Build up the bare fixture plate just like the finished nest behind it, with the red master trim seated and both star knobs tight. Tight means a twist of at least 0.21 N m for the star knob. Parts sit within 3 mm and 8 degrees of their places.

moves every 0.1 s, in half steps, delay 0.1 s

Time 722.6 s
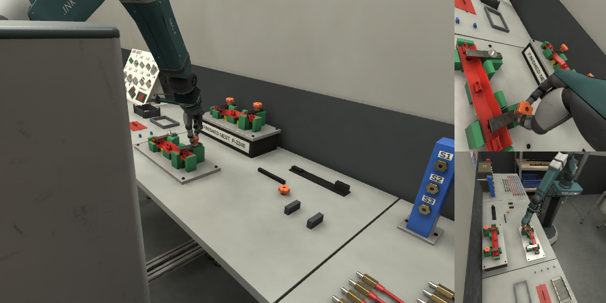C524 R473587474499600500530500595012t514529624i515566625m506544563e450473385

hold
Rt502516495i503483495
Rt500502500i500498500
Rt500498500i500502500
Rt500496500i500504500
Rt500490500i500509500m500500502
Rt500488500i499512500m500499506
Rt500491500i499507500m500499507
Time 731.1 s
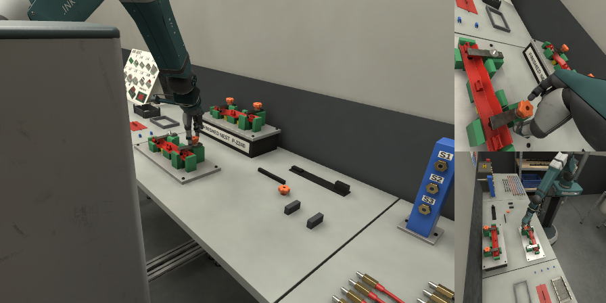C524 R473587474500600500528500596030t515516625i515579625m507543573e450473385

hold
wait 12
R498500501498494497500
R497500502500492496500
hold
hold
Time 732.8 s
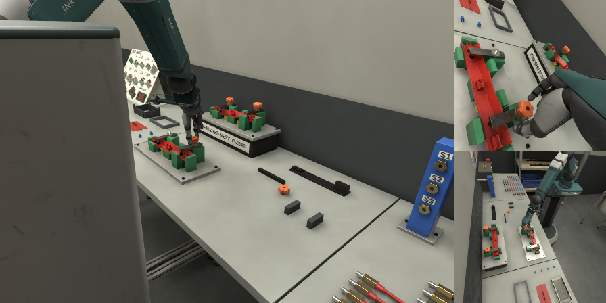C524 R472587474502600499525500597030t515516625i515578625m507544574e450473385

hold
Rt501505500i500495500
hold
Rt500505500i500495500
Rt500505500i500495500
Rt500505500i500495500
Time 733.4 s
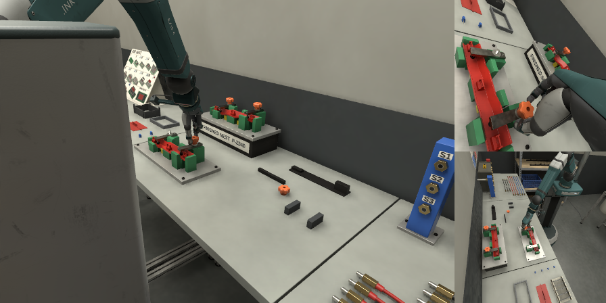C524 R472587474502600500525500597021t515521625i515572625m507544574e450473385

Rt500505500i500495500
Rt500505500i500497500
Rt500505500i499500500
Rt500505500
Rt500506498i500492498
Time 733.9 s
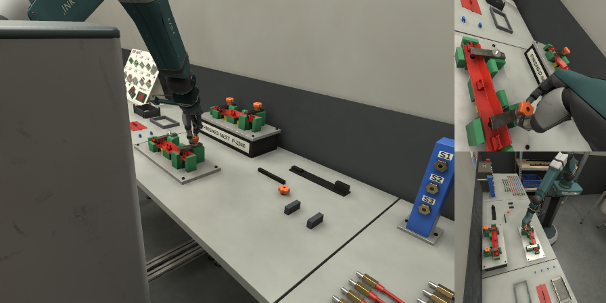C524 R472587474502600499525500597012t515529624i515568625m507544574e450473385

Rt501518494i503480494m500500497
Rt503528489i505469489
Rt504531487i506468487m500500497
Rm500500497
Rm500500497
Rm500500497
Rm500500497
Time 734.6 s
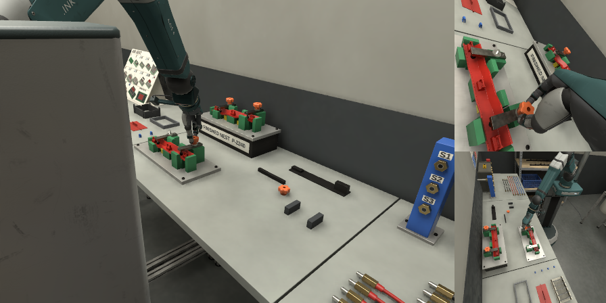C524 R472587474502600500525500597011t514530624i515567625m507544567e450473385

hold
Rm500500497
hold
Rm500500497
hold
hold
Rm500501499
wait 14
R502498499498502501500
R503498498499504503500
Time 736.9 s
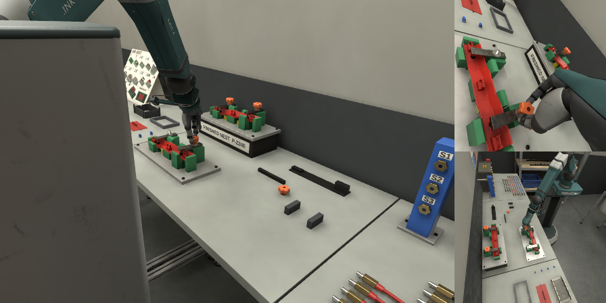C524 R472587474502600500525500597011t514530624i515567625m507545563e450473385

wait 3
Rt502516495i503483495
Rt499500500i500499500
Rt500498500i500502500
Rt500496500i500504500
Rt501488500i500510500m500499503
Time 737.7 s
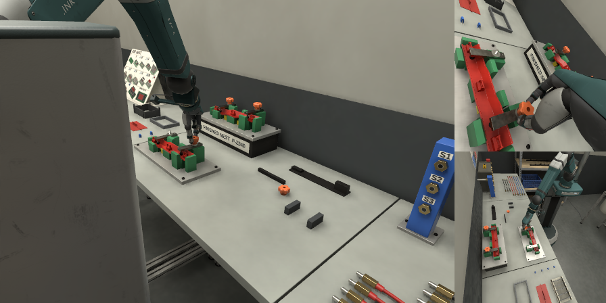C524 R472587474501600499527500596015t514527624i515570625m507545563e450473385

Rt501487500i500512500m500499507
Rt501491500i501507500m500498507
Ri501500500m499499507
Rm499500505
Ri500498500
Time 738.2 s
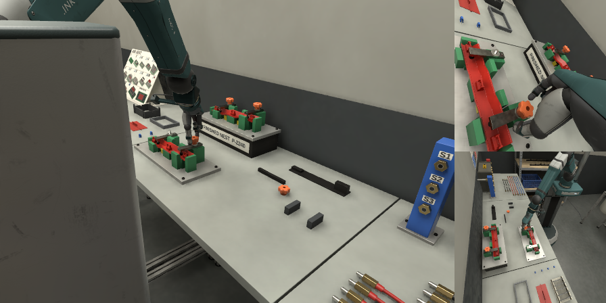C524 R473587474501600499527500596030t515515624i515579625m506543571e450473385

hold
Rt500501500m500500501
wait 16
Rt500505500i500495500
hold
Ri500495500
Rt500504500i500495500
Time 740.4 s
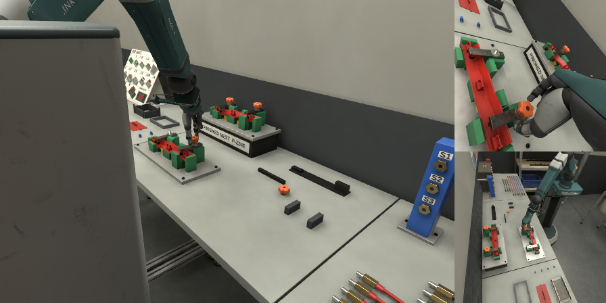C524 R473587474501600499527500596024t515520624i515574625m506543574e450473385

Ri500495500
Rt500503500i500495500
Rt500504500i500498500
Rt500504500i499500500
Rt500504500
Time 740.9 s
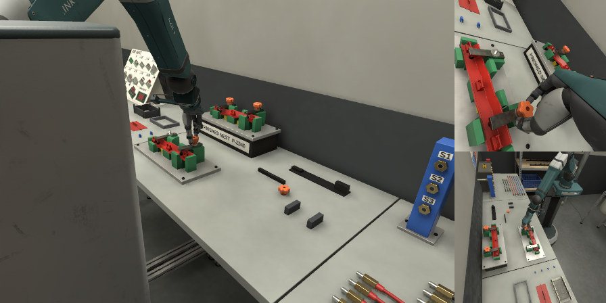C524 R473587474501600499527500596016t515525624i515571626m506543574e450473385

Rt500504500
Rt500504500
Rt499504500
Rt500505499i501492499
Rt502516495i503480495m500500497
Rt503527489i505470489
Rt503530487i505468487m500500497
Rt503530488i503468487m500500497
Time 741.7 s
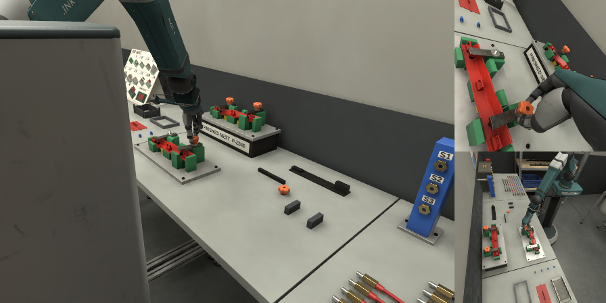C524 R473587474501600499527500596010t515530624i518568626m506543571e450473385

Ri503468487m500500497
Rt504530488m500500497
Rm500500497
hold
Rm500500497
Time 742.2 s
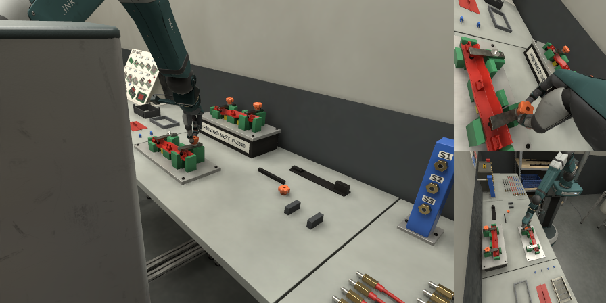C524 R473587474501600499527500596010t514530624i516568625m506543567e450473385

hold
hold
Rm500501498
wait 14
R502500499501502502500
R503500498501504502500
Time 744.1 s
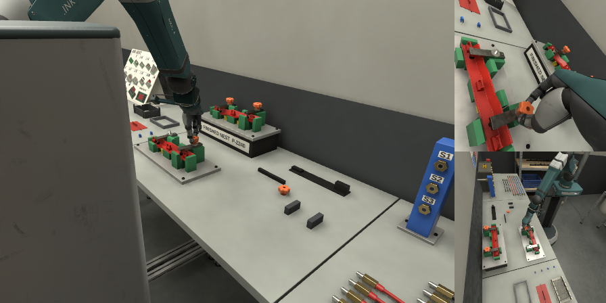C524 R473587474501600500527500596011t514530624i516568625m506544563e450473385

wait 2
Rt503523492i503476492m500501500
Rt501508498i501491498m500501500
Rt500499500i500501500m500499500
R502500499t500497500i500503500m500499500
Rt500495500i500504500
Rt500486500i500511500m500499505
Rt501488500i500511500m500500506
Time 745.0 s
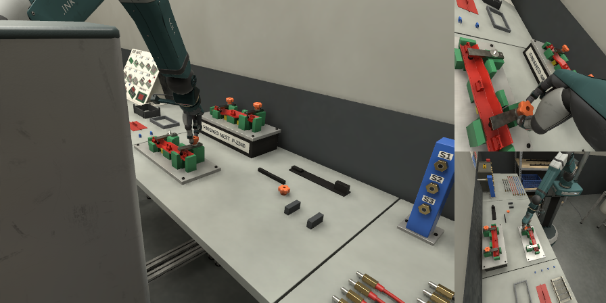C524 R473587474500600500528500596020t514523624i516574626m506544564e450473385

Rt501492500i500504500m500501507
Rm500500506
Rm500500505
hold
hold
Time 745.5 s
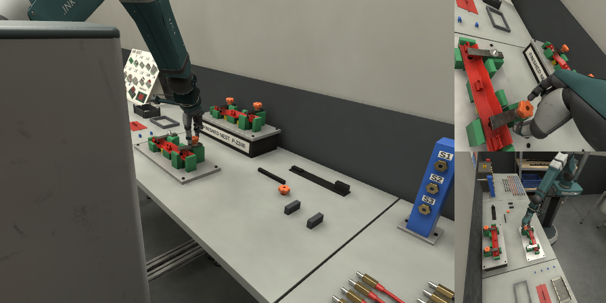C524 R473587474500600500528500596030t515515624i516578626m506544573e450473385

Rm500500501
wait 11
R498500501498494497500
R496500500498492497500
hold
hold
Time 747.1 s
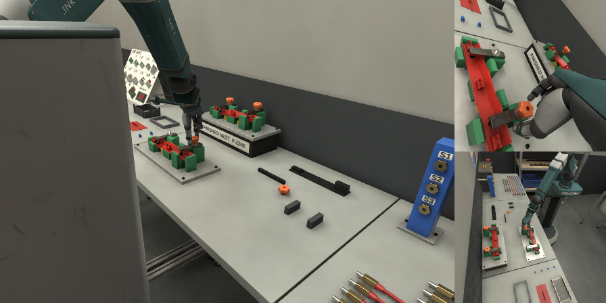C524 R472587474502600499525501597030t515515624i516578626m506544574e450473385

R500500500500500500500
hold
hold
R501500502499488491500t500502500i500497500
R500500504498478485500t500507500i500493499m500500498
R500500504498474480500t500502500i500498500m501500500
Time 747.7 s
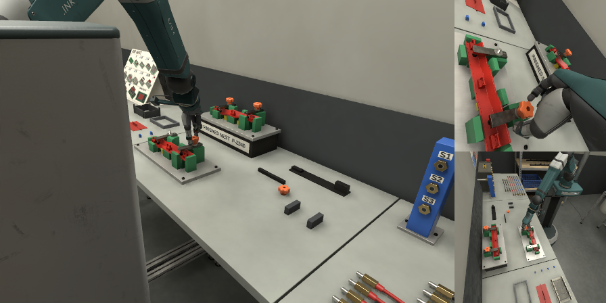C524 R473587474509600499516500599025t515519624i516574625m506544573e450473385

R498500504498474480500t500506499i500495499m500500498
R496500500498474480500t500499500i499502500m500500501
R495500499499474482500
R496502498501476481500
R497502499501476481500i500501500
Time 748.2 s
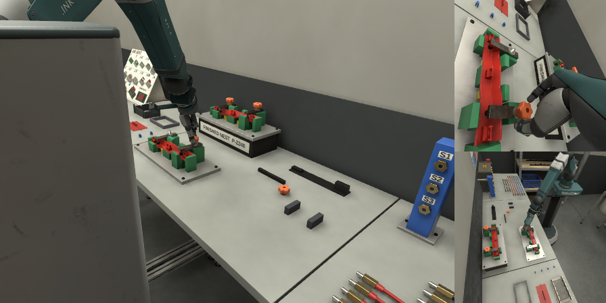C524 R473587474525597501495500600025t515519624i515575625m506544574e448473385

R499502498501478481500
R496500498503478482500
R496500498504482484500
R496500498504484486500
R497500499501488490500
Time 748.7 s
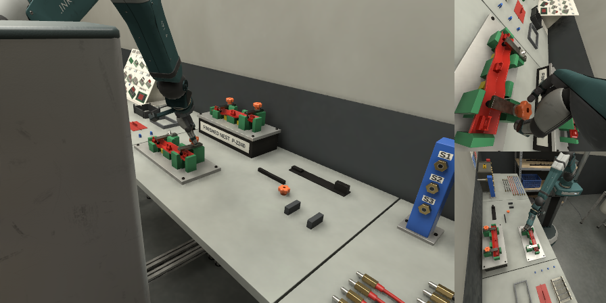C524 R472587474538592509478500597026t515519624i515575625m506544574e447472385

R497500499500492493500
hold
R500500500
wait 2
R500502500t500504500i500496500
Rt501506499i501494499m500500499
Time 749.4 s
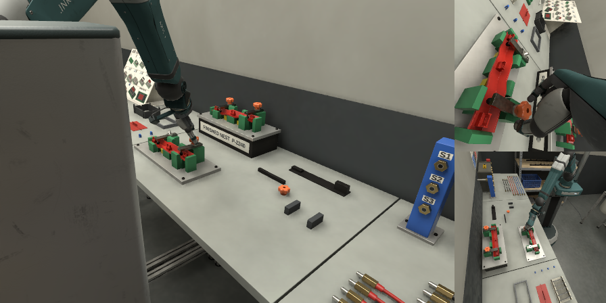C524 R472587474541591511474500597025t515519624i515575625m506544574e447472385

R502502499t500504500i500496500m500500501
Rt500503500i500497500
Rt499502501i499498501m500500501
Rt500503500i500497500
Rt500504500i500496500
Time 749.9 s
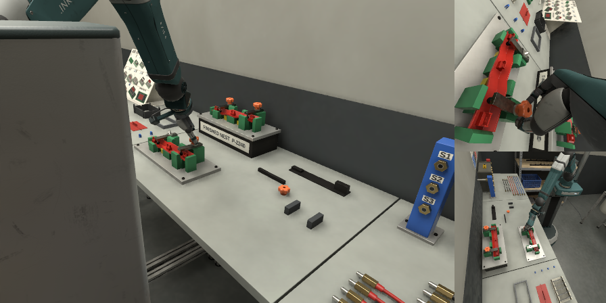C524 R473588474541591511474500597016t515525624i515569625m506543575e447472385

Rt500502500i500495500
Rt500501500i500499500
Rt501513497i502488497m500500498
Rt502525492i504477492m500500497
Rt503532488i505470488m500500497
Rm500500497
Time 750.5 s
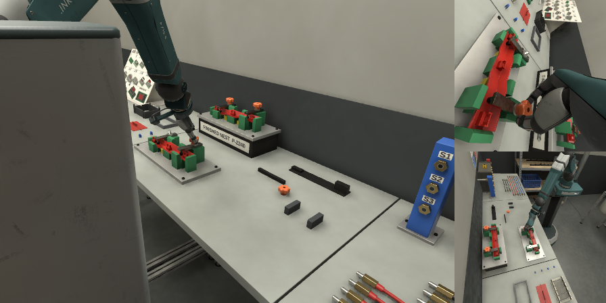C524 R473588474541591511474500597012t516528624i515566625m506544572e447472385

Rt502531488i505470487m500500497
Rt503531488m500500497
Rm500500497
hold
Rm500500497
hold
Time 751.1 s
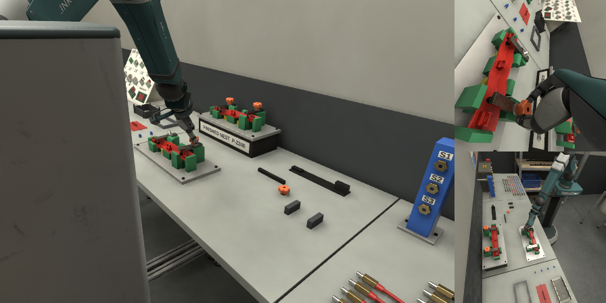C524 R473588474541591511475500597012t516528624i517566625m506544566e447472385

Ri503470487m500500497
hold
hold
R496500500m500501498
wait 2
R496500500499502503500
R494500501499506505500
R494498501498508508500
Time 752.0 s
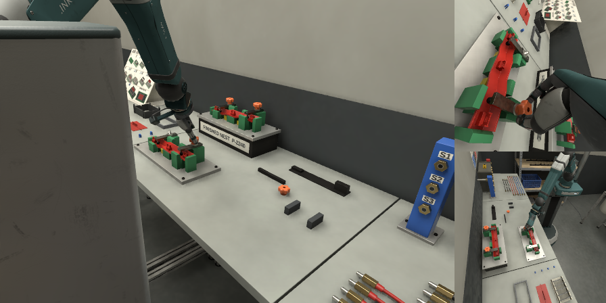C524 R473588474540591510476500597012t515528624i516566625m506545563e447472385

R494498501498508508500
R497498502498508508500
R497498502498510508500
R497498502498510508500
R497498502498510508500t507532487
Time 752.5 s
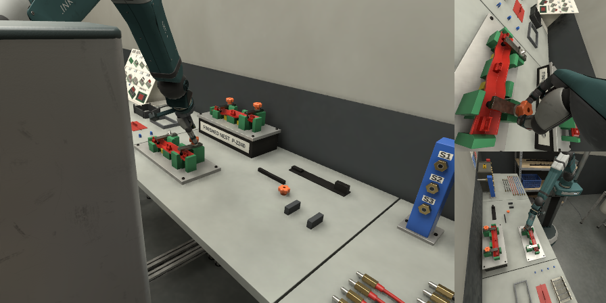C524 R472588474533594505484500599012t513528624i517565625m506545563e448473385

R497500502498510508500
R497500502498510508500
R497498502500510507500
R497498502500510507500
R497498502501510509500
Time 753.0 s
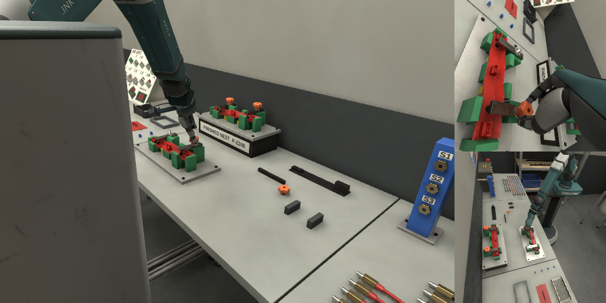C524 R472588474527596503492500600012t512528624i517565625m506545563e448473386

R498498501499510510500
R498496501499510510500t510532487i503472488
R498496501499512510500
R497498502501512509500t512532487
R496498500501510509500
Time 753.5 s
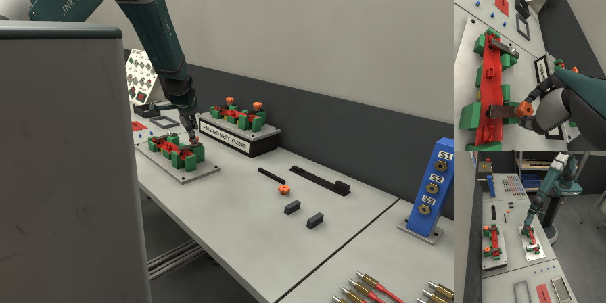C524 R473588474520598500501500600012t512528624i519565625m506545563e449473386

R496498500501510509500
R496498500500510507500
R496498500499506505500t513532487
R494498501499504503500
hold
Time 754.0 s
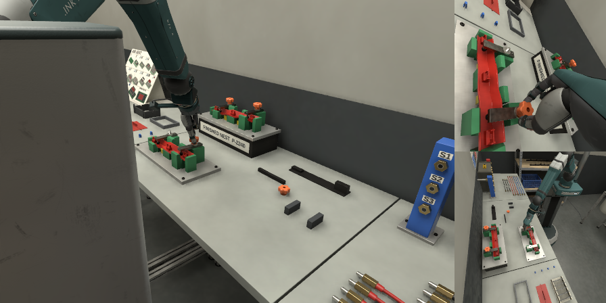C524 R473588474514599499509500600011t512528624i520564625m506545563e449473386

Rt515532486i501471487
hold
R497498502499504503500t515533486i502472488
R500496500500510507500t513533486i505474489
R500496500501512509500
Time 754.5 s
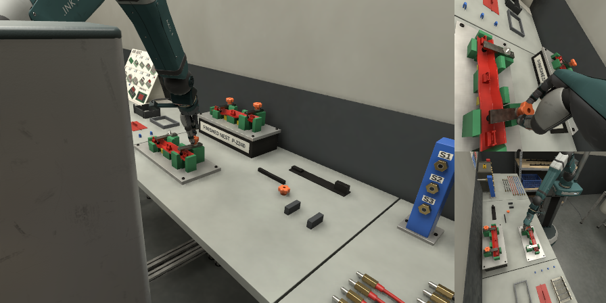C524 R472588475513599498511500599012t515528624i515565625m507545563e449473386

R500496500502512508500
R500496500502512508500
R500496500502512508500
R500496500502512508500
R500496500502512508500
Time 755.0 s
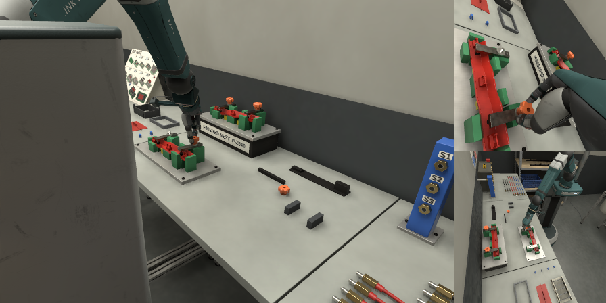C524 R473588474506600498520500598011t516528624i516565625m506545563e450473386

R500496500502512508500
R500494500502512508500
R500494500501510506500
R500494500502506503500t510532487i504472489
R500496500502506503500
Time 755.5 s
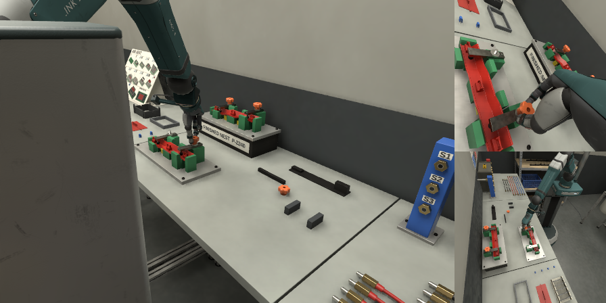C524 R473588474500600499528501596011t516528624i516565625m506545563e450473385

R498496501502506503500i503471488
R494496501502504503500t508531487i498469486
R494496501502504503500
R500496500501508506500t510531487i504472488
R500496500501510506500
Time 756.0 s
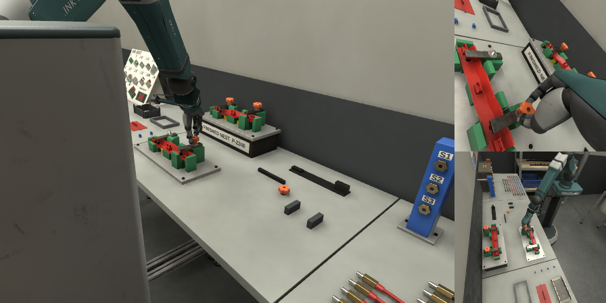C524 R473588474497600501532500595011t516529624i517566625m506545563e450473385

Ri502470487
R492496502501502502500i498468485
hold
Rt510531487i503471488
hold
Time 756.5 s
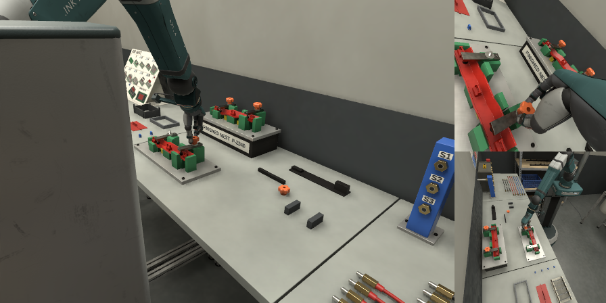C524 R473588474495600501535501594011t516529624i516566625m506545563e450473385

R500496500501504502500
R500496500503508505500
R502496499503510505500
R502496499503510505500
R502496499503510505500
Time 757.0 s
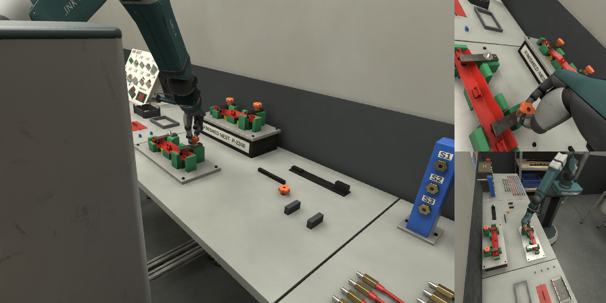C524 R472588474493600503539500592011t516529624i515566625m506545563e450473385

R503496498503508505500
R502496499503508505500
R502496499503508505500
hold
R503496498501504502500
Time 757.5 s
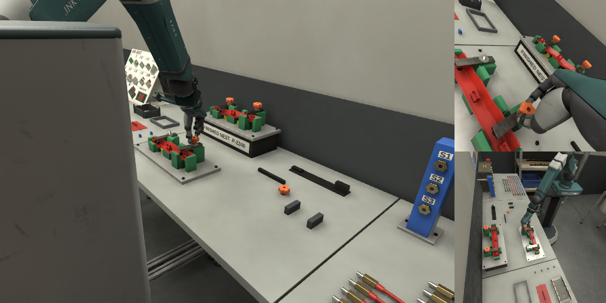C524 R472588474489599505544500590011t516529624i515566625m506545563e451473385

hold
hold
hold
R499500498500500500500
hold
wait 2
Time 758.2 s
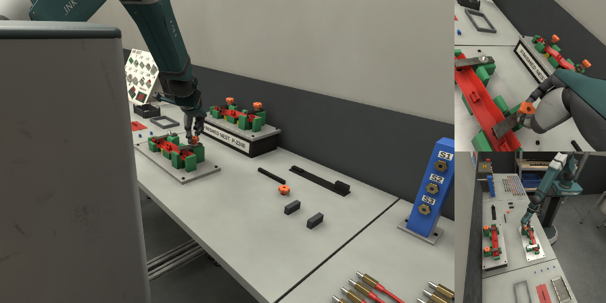C524 R472588474489599506544500590011t516529624i515566625m506545563e451473385

Rt507519494i502482494
Rt501503499i500497499
Rt500498500i500502500
R502498499t501496500i501503500
Rt501491500i501507500m500500502
Rt500487500i500511500m500499506
Rt499491500i499508500
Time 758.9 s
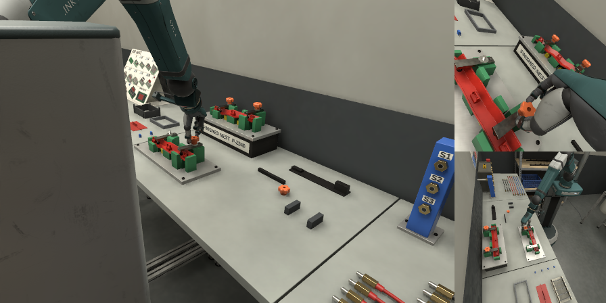C524 R472588474489599506544500590024t516521624i516575625m506544565e451473385

R500500500i499503500m500500506
Rm500500506
Ri500499500
Rm500500503
hold
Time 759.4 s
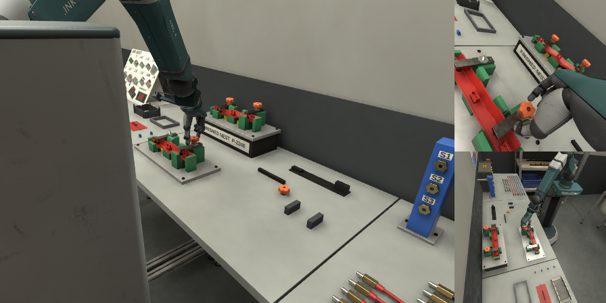C524 R472588474489599506545500589030t515516624i515578625m506544574e451473385

Rm500500501
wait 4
R502500499500502500500
hold
hold
hold
R501494502
R501486502
R503468501
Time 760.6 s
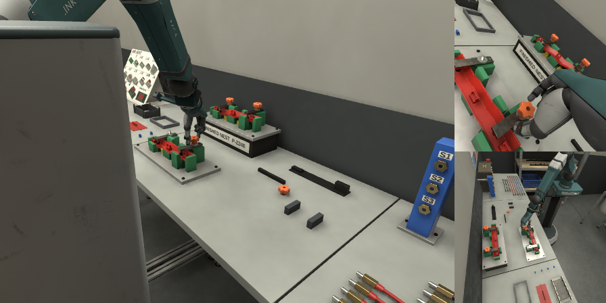C524 R473587474489599506545500589030t515516624i515578625m506544574e451472384

R506454494
R526456481499504498500
R552472466499508498500t500501500i500499500
R574492455498510497500
R585508451498512497500
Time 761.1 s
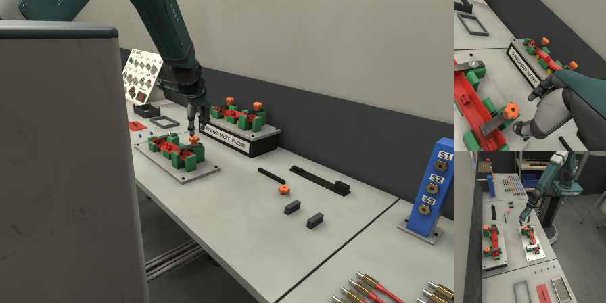C524 R480579470490599506549500587029t515516624i515577625m506544574e453466379

R588516445496512498500
R587516443495512496500i500499500
R585512444497512495500i501500500
R582512446498512497500i500501500
R583514443498512497500i500501500
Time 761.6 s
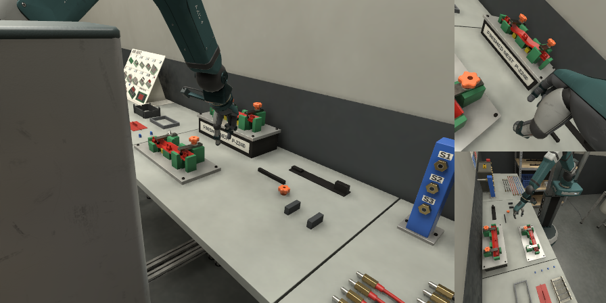C524 R501582456493600504558500582028t515516624i515576625m506544574e462466374

R586514441497512495500i500499500
R587512443497512495500i500499500
R586510446496512498500
R589510446496512498500
R592514447495512496500
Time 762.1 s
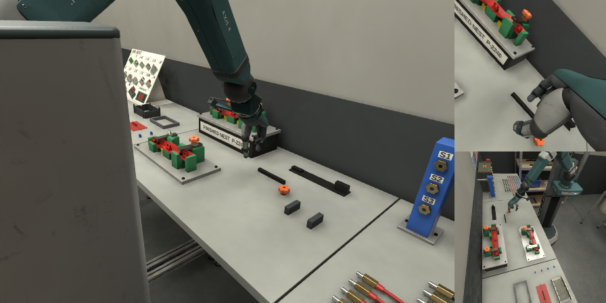C524 R523585443497600502566500575028t515516624i515576625m506544574e472468370

R589522446497512495500
R578532448498510497500i500499500
R554552462498508497500t500501500i499500500
R527564480i499500500
R509554492i500501500
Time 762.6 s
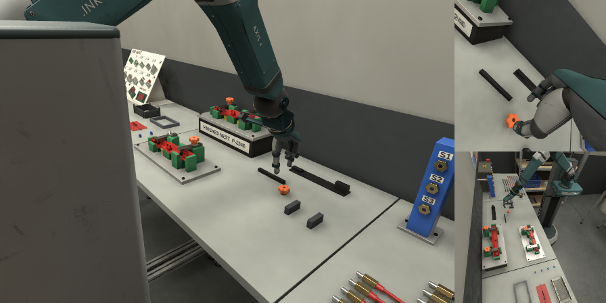C524 R541594432499600500572500569028t515517624i515576625m506544574e482476369

R503532498
R501516497500500500500
R499510498
R499506498
Ri500499500
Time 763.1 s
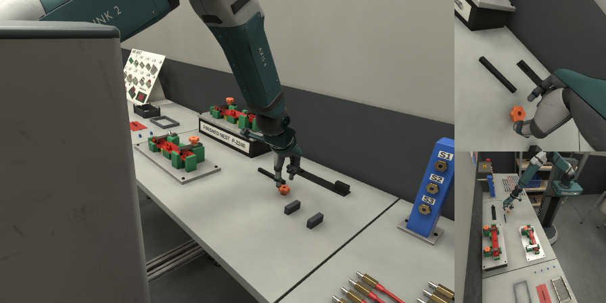C524 R541601431499600500572500569028t515517624i515577625m506544574e483480370

hold
hold
R500502500
R500506500
R502510499
R502512499
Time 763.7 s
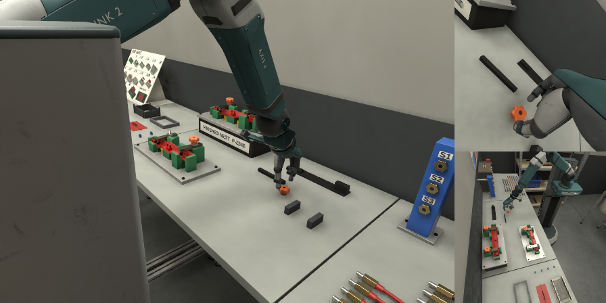C524 R541602431499600500572500569027t515517624i515576625m506544574e484481370

R500512500
R500512500
R500512500
R500512500
R500510500
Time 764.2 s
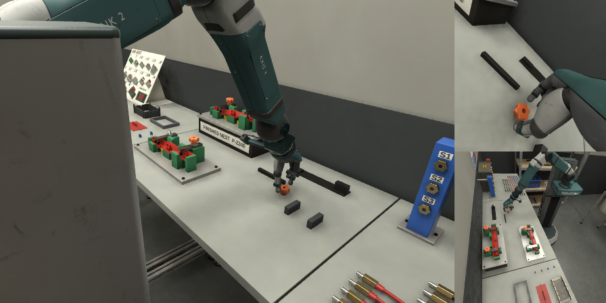C524 R541605431499600500572500569027t515517624i515576625m506544574e485483371

R500508500
R502506499
R502504499
R500502500
hold
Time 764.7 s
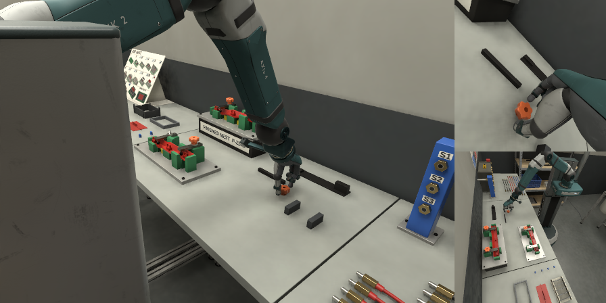C524 R542607431500600500572500569027t515517624i515576625m506544574e485484371

hold
R499502498t500503500i500497500
R497502499i500496499m500500499
Rt500504500i500495500m499500500
Rt500504500i500495500
R500500500m500500501
